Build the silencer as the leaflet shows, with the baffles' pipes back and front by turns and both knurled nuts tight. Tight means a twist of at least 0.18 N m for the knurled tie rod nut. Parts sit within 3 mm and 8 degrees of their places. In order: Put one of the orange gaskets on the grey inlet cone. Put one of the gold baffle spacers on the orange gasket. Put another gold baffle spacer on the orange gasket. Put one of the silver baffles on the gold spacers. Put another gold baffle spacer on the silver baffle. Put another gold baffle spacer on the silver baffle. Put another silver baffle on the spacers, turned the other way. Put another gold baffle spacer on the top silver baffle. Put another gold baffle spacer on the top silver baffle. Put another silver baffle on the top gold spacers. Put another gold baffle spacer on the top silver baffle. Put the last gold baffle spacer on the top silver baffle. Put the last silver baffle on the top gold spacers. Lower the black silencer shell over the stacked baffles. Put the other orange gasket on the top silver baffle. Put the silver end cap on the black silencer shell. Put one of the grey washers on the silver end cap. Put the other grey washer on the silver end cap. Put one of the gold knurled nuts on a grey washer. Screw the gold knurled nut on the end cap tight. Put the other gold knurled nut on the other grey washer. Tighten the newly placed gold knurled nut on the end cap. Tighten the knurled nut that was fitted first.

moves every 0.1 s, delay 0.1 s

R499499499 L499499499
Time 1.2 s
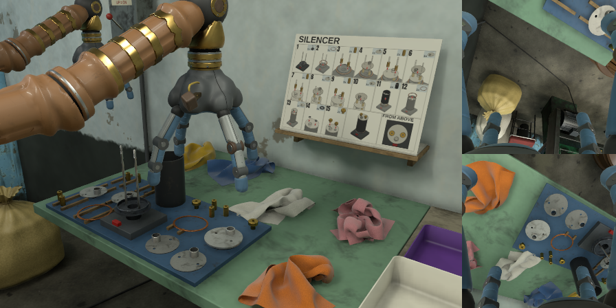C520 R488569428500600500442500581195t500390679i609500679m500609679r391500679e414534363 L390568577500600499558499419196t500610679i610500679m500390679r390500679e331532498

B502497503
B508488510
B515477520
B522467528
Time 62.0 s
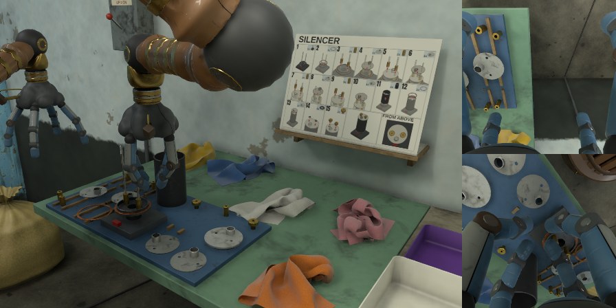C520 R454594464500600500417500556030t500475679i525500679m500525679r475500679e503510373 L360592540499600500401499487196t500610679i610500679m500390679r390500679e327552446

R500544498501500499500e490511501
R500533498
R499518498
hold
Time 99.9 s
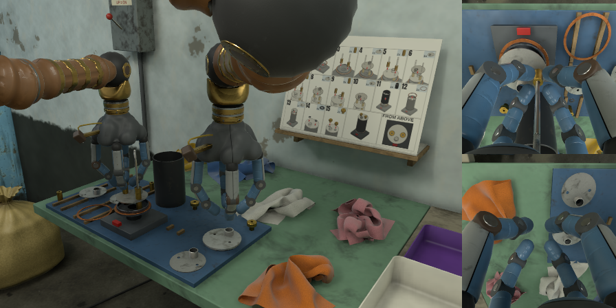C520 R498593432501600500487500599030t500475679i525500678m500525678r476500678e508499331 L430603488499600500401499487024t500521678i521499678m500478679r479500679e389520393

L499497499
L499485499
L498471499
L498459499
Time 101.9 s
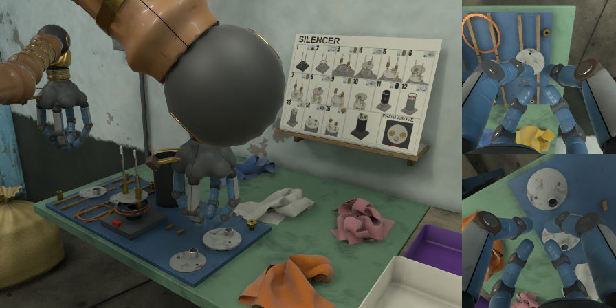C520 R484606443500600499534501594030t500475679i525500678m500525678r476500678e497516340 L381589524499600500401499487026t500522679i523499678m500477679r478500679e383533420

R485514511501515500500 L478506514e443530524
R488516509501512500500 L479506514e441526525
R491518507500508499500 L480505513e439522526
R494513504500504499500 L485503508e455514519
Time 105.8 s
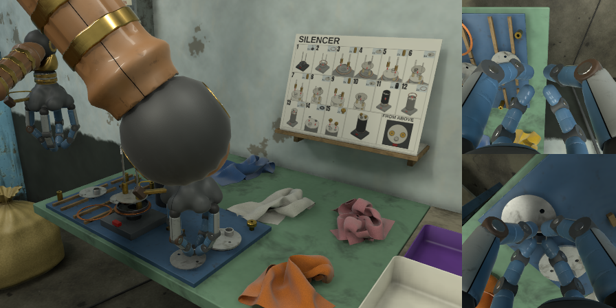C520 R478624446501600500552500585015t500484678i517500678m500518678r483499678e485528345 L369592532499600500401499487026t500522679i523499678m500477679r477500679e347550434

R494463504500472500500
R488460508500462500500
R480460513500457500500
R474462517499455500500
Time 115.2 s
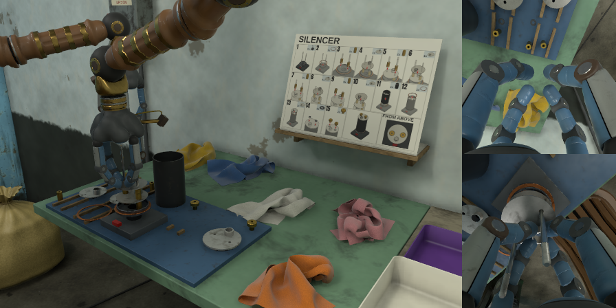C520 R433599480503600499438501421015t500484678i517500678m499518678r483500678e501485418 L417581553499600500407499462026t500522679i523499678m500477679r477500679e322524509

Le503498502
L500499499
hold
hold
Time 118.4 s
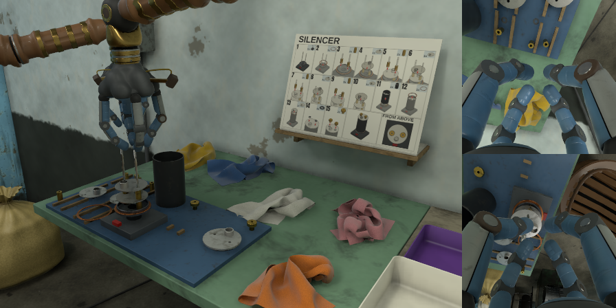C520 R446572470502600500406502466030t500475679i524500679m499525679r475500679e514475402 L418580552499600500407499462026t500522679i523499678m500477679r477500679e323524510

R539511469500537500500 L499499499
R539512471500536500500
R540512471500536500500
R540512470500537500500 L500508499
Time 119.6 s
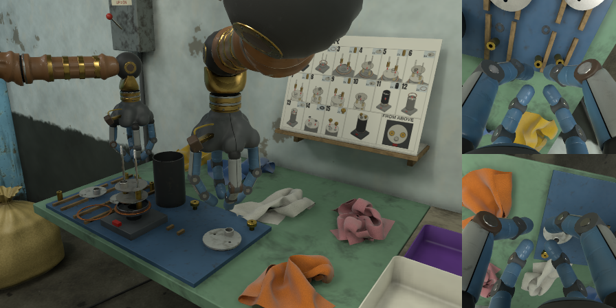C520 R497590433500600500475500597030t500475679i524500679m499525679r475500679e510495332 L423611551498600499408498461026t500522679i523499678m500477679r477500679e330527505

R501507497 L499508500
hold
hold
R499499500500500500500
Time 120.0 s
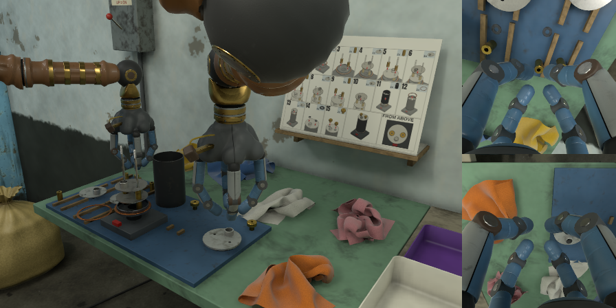C520 R499593431501600500487500599030t500475679i524500679m499525679r475500679e507500330 L423614551499600500408499461026t500522679i523499678m500477679r477500679e331528504

L499499499
L499502499
R498499500 L498513499
L498523500
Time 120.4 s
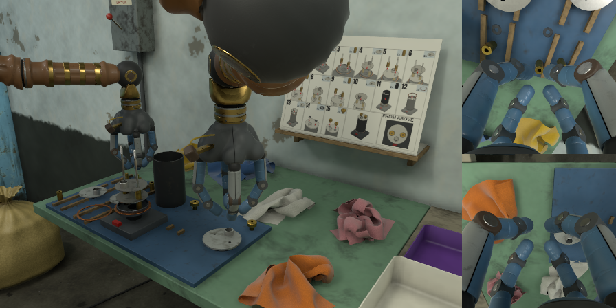C520 R499593431500600500488500599030t500475679i524500679m499525679r475500679e507500330 L423615551499600500408499461026t500522679i523499678m500477679r477500679e331528504

L498524500
L498518499
L498509498
hold
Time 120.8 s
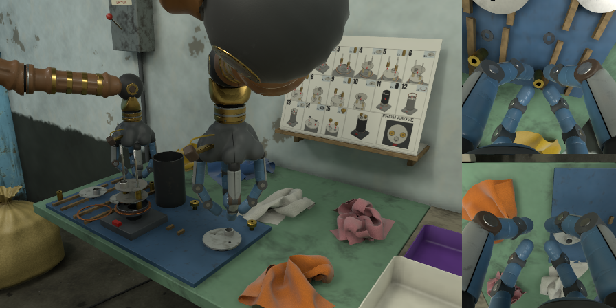C520 R499593432500600500487500599030t500475679i524500679m499525679r475500679e507500330 L423625551499600500408499461026t500522679i523499678m500477679r477500679e333529502

hold
L499499500
Lt500499500r501500500
Lt500495500i496501500m500505500r505500500
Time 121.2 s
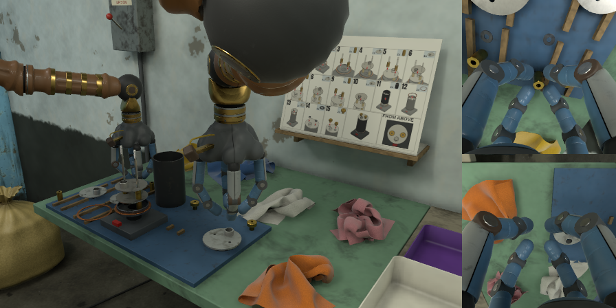C520 R498593431500600500487500599030t500475679i524500679m499525679r475500679e507500330 L423625551499600500408499461026t500522679i523499678m500477679r478500679e333529502

hold
Lt500495500i496500500m500505500r506500500
Lt500495500i495500500m500506500r506500500
Lt500495500m500505500r506500500
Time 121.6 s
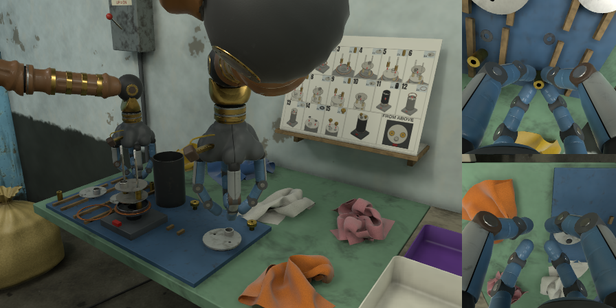C520 R499593432500600500487500599030t500475679i524500679m499525679r475500679e507500330 L423625551499600500408499461016t500517679i519500679m500482679r483500679e333529502

Lt500495500i495500500m500506500r506500500
Lt500500499i497500500m500501499r501500499
Lt500496497i495500497m500507496r507500496
Lt500493495i491500494m500511493r511500493
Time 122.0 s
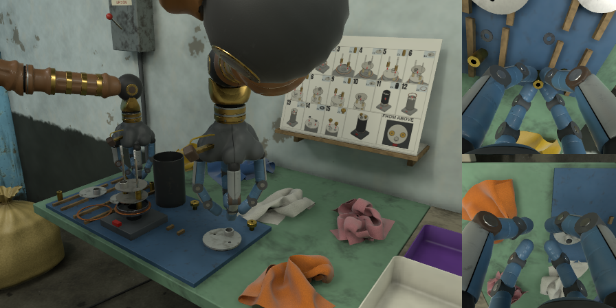C520 R499593431500600500487500599030t500475679i524500679m499525679r475500679e507500330 L423625551499600500408499461012t500515680i516500680m500483680r485500680e333529502

Lt500493497i493500496m500510495r510500495
L499491499t500495498i495500497m500507496r508500496
L499478499
L499465497500501500500r507501496e492495507
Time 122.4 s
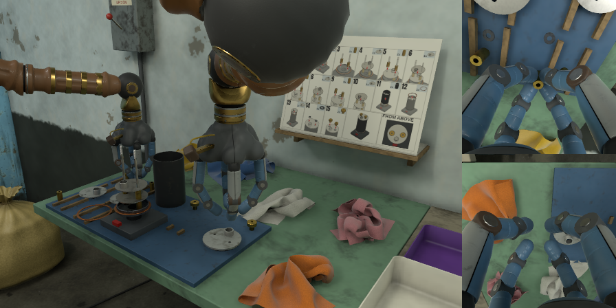C520 R499593432500600500487500599030t500475679i524500679m499525679r475500679e507500330 L423622550499600500408499461011t500514679i516500679m501484679r486499679e333529502

L499456493500503500500i494499497m499508496r508501496e491494509
L500453486499505500500t500494497i493499496m499509496r509501495
L502455477499505500500i492499496
L504461468499505500500t500493496i491500495m499510495r510501494
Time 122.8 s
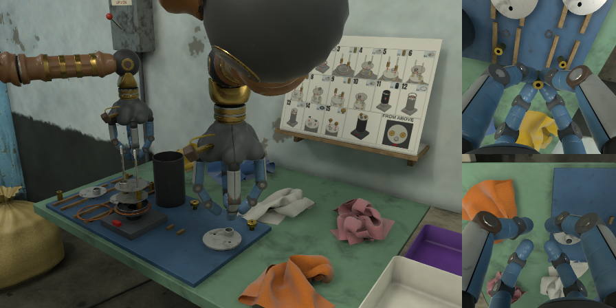C520 R498593431500600500487500599030t500475679i524500679m499525679r475500679e507500330 L423604546500600500406500466010t500514679i516500678m500484679r486500679e328529503

L504467461499505501500
L505472456499505501500e501503496
L505475454500505501500r510501495
L504475453500505501500
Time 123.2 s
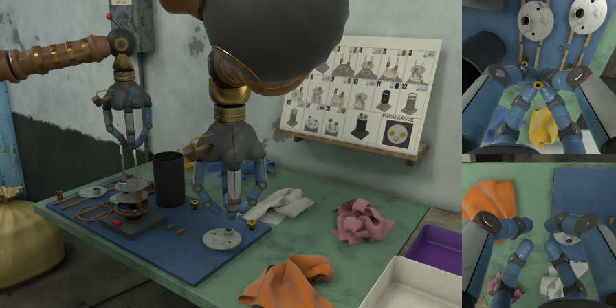C520 R499593431500600500487500599030t500475679i524500679m499525679r475500679e507500330 L426590529500600500404500473010t500514679i516500678m500484679r486500679e325531501

L504474452499504501500
L504474453499504500500e508501498
L505475454499505500500e507490513
L504475454499505501500e508478528
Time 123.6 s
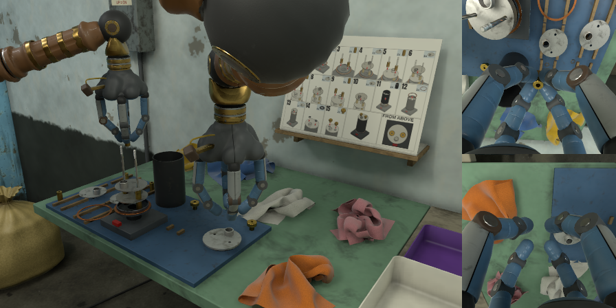C520 R499593431500600500487500599030t500475679i524500679m499525679r475500679e507500330 L428579508500600501402500479010t500514679i516500678m500484679r486500679e326533497

L504474455499505501500e511471535
L502481461499504500500e512474530
L502493470498503500500e511480521
L501500481e508488512
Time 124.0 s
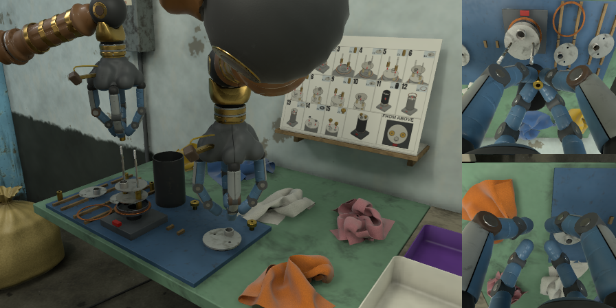C520 R499593432500600500487500599030t500475679i524500679m499525679r475500679e507500330 L430570491500600501401500485010t500514679i516500678m500484679r486500679e329524509

hold
Lt500494497i493499496m499509495r508500495
L498500500t500495497i495499497m499507496r507500496
hold
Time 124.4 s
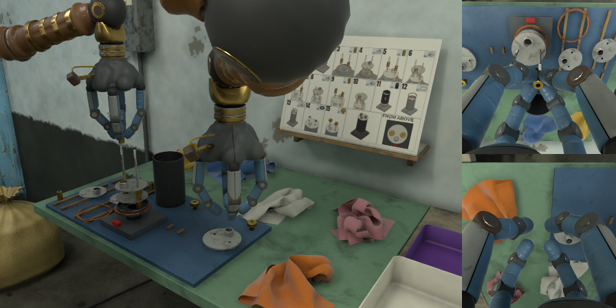C520 R499593431500600500487500599030t500475679i524500679m499525679r475500679e507500330 L431570488500600500401500486010t500514679i516500678m500484679r486500679e331521512

L498501500m499508496
L497502501t500495498e500493507
L497503501e500489510
L498504500e501490509
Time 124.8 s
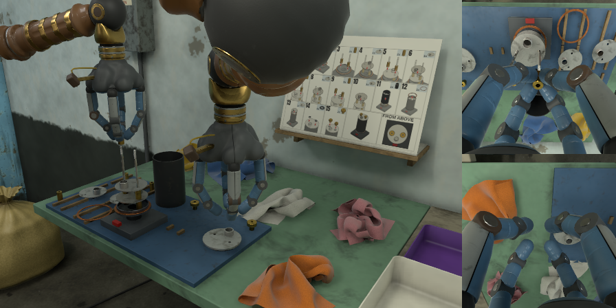C520 R499593431500600500487500599030t500475679i524500679m499525679r475500679e507500330 L430571488499600500401499486011t500514679i516500678m500484679r486500679e331520513

L498505500e502494505
L499505499
L499503499
hold
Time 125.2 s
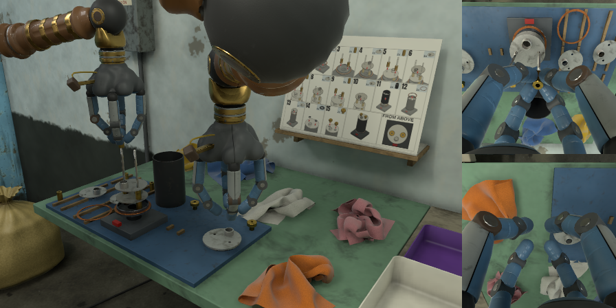C520 R499593432500600500487500599030t500475679i524500679m499525679r475500679e507500330 L430574488499600500401499486010t500514679i516500678m500484679r486500679e330517515

hold
hold
hold
L498500501
hold
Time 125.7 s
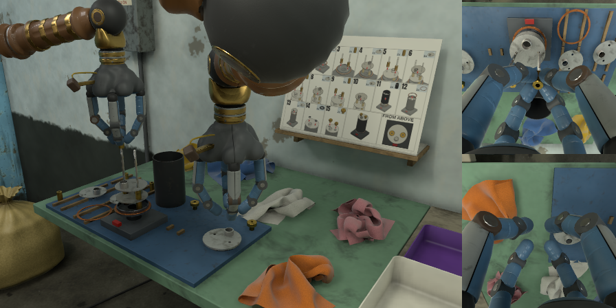C520 R499593432500600500487500599030t500475679i524500679m499525679r475500679e507500330 L430574488500600499401499486010t500514679i516500678m500484679r486500679e330518515

hold
L498501500
L498508500t500492495i490500495m500513493r511500494
L498517500t500491494i489500494m500514492r513500493
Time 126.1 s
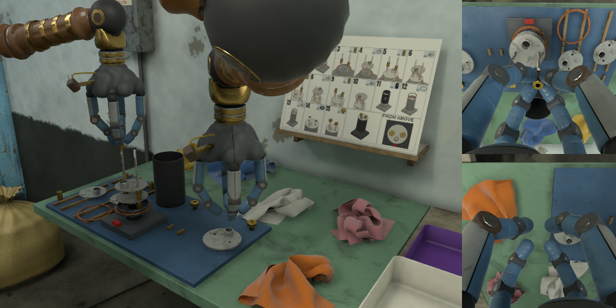C520 R499593431500600500487500599030t500475679i524500679m499525679r475500679e507500330 L430574488500600499401499486010t500514679i516500678m500484679r486500679e330518515

L499525500t500491495
L499529500t500492496i490500495m500513493r512500494
L498531501t500491495i488499494m500515492r513500493
L497530501t500489494i487499493m499516491r514500492e499505495
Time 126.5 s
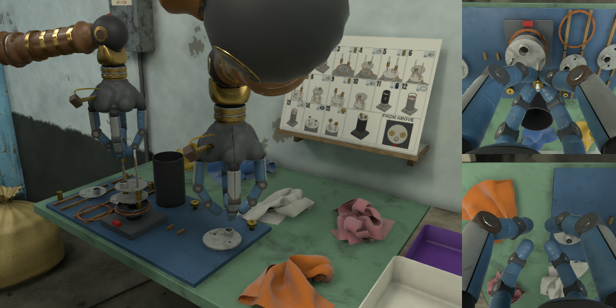C520 R499593431500600500487500599030t500475679i524500679m499525679r475500679e507500330 L430584488499600499401499486010t500514679i516501678m501485679r487500679e329521512

L498523501t500488493i485499492m499517490r516500491
L498514501
L498507500
Li484499491r515500491
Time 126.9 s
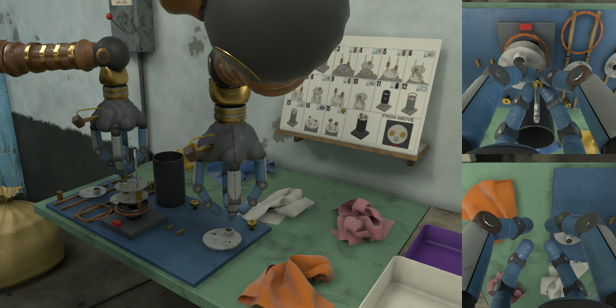C520 R499593431500600500487500599030t500475679i524500679m499525679r475500679e507500330 L430595488499600499401499486009t500513679i516500678m501485679r487499679e327523510

Lt500490495i487499493m498515492r513500493
Lt500492495i489499494m498513493r510500494
Lt500494497i492499496m499510495r508500496
Lt500498499i497500499m500504499r503500499
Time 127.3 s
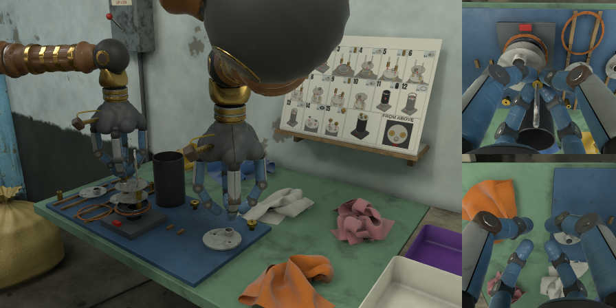C520 R499593431500600500487500599030t500475679i524500679m499525679r475500679e507500330 L430596488500600499401500486010t500513679i516500678m501484679r487499679e327523510

Lt500501500i501500500m501500500r500500499
Lm500499500r499500500
Lt500502499i501500499m500498499r498500499
Lt500502499i502500499m499498499r498500499
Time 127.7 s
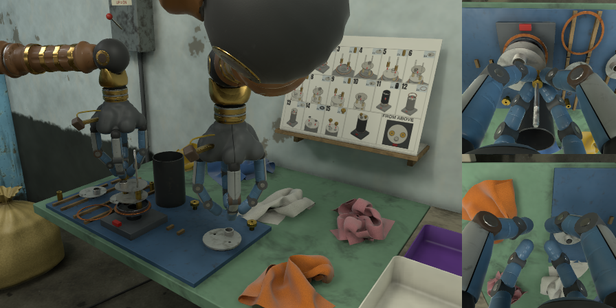C520 R499593431500600500487500599030t500475679i524500679m499525679r475500679e507500330 L430595488500600499401500486013t500515679i518500679m501483680r486499679e327523510

Lt500506500i505500500m499495499r493500500
Lt500506501i507500500m499494500r492500501
Li505500500m500496500
Lt500502500i501500500m500498500r497501500
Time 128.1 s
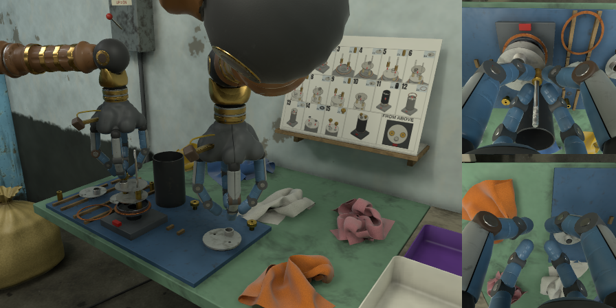C520 R499593432500600500487500599030t500475679i524500679m499525679r475500679e507500330 L430595488500600499401500486022t500520679i522500678m501479679r480499679e327523510

L499497500
L499485500
L499471499
L499459499
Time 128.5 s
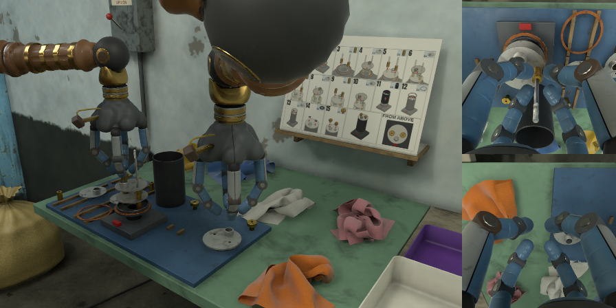C520 R499593431500600500487500599030t500475679i524500679m499525679r475500679e507500330 L430593488500600499401500486026t500522679i524500678m500477679r477500679e327523511

L498454500e508486513
L490461504
L480475509e488482517
L469498514500500501500e474481518
